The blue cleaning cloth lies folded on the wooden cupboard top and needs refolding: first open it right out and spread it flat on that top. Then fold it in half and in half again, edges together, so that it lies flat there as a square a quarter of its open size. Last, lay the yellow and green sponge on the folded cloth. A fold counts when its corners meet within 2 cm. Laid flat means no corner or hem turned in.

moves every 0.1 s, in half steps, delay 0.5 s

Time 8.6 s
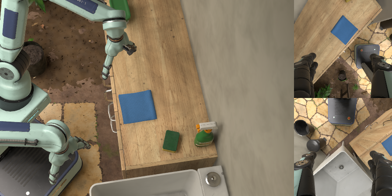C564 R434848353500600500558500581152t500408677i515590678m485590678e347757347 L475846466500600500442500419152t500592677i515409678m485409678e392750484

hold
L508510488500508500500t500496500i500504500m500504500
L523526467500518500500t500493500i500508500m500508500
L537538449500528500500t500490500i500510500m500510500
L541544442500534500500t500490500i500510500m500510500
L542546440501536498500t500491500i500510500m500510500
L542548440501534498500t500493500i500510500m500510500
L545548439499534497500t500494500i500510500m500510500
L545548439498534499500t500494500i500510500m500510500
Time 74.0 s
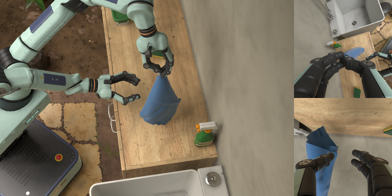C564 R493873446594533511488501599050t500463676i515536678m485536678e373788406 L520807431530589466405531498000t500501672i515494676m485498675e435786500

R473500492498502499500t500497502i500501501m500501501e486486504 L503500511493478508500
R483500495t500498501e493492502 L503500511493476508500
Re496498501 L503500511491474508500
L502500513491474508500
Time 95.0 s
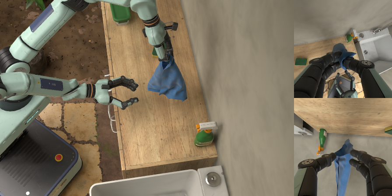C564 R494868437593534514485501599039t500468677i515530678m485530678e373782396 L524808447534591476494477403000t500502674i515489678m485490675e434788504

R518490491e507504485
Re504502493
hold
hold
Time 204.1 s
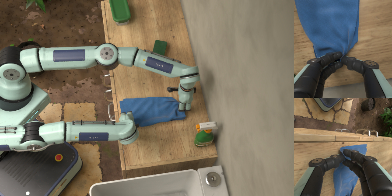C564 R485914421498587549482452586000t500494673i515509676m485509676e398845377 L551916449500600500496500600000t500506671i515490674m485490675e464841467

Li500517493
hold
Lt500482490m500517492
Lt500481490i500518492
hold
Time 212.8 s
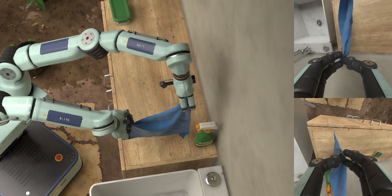C564 R487870401529590534479471593000t500494673i515509676m485508676e381786380 L546836411520596482486521597000t500506673i515490676m485490677e455800456

hold
hold
R499522504 L501524504
R499548510 L501550511501500503500
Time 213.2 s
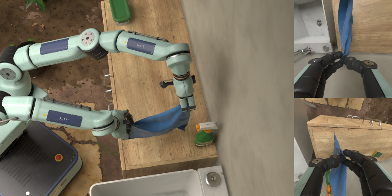C564 R487870401529590534479471594000t500494673i515509676m485508676e381786380 L546836411520596482486521597000t500506673i515490676m485490677e455800456

R497564529 L499566529501500504500
R494566546 L497570543501502504500e507532571
R490556558501500498500 L493566561501502503500e504532581
R488546563 L491562568501500503500e498528581
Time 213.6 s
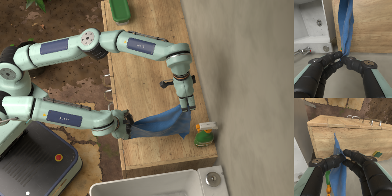C564 R487871401529590534479471593000t500494673i515509676m485508676e381787381 L546837411521596482486521597000t500506673i515490676m485490677e455801457

R490538564498500499500 L491560568503500505500e495524568
R490534564496500499500 L491560568506500506500e496524551
R493532563496500499500 L491560568506500506500
R491532560496502499500 L491562568506500506500
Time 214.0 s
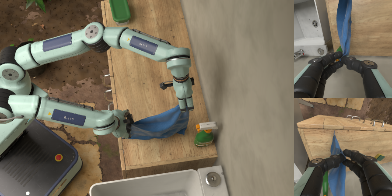C564 R486884410529589534479471593000t500494673i515509676m485508676e382791386 L546852420518597483486519597000t500506673i515490676m485490677e457807471

R492528558 L492560567506500508500
R493526555496500499500 L492560567506500508500
R496522545 L492562567506500506500
R496518539 L492564567505500506500e492530539
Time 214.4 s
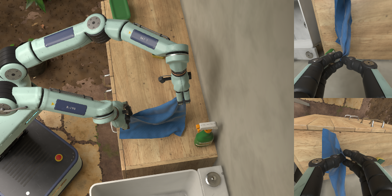C564 R484892423529590532479473594000t500494673i515509676m485508676e382795395 L544865435515598487485515598000t500506673i515490676m485490677e456812484

R497514529 L492564567505500506500e492534537
R497510522 L490564564505500506500e494532534
R498506518 L490564564507500504500e492530531
R499504516 L492564565507500504500
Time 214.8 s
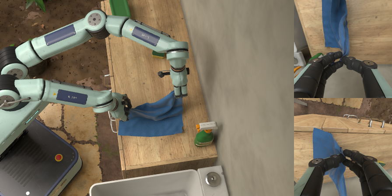C564 R483898435530591530479475595000t500494673i515509676m485508676e381800404 L542878449510599491484510598000t500506673i515490676m485490677e454816492

R500506515 L492564565505500506500
R500506513 L492564565505500506500
R501504511 L490564564505498504500
R498502512 L492560558505500504500
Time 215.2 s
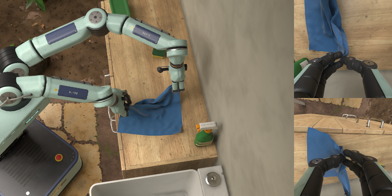C564 R482900440530591530479475595000t500494673i515509676m485508676e381802407 L540892463506600495484506599000t500506673i515490676m485490677e453823499

R499502510 L493550548503500503500e498530514
R500502508 L495536536503500503500e494524511
L496518520
hold
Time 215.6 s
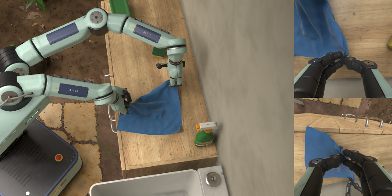C564 R482901443530591530480475595000t500494673i515509676m485508676e381804408 L538905477502600498484502599000t500506673i515490676m485490677e452829504

L500498500
hold
hold
Lt500483491i500516493m500516493
